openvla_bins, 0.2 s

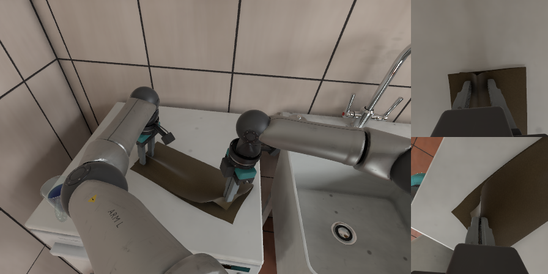R 60 153 585, -15 75 64, -29 -65 70, 3. L -187 63 710, -17 66 73, 49 -59 65, 28. Camera 553, 1 -73 -69

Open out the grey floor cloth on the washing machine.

128 128 128 128 128 128 16 128 128 128 128 128 128 107
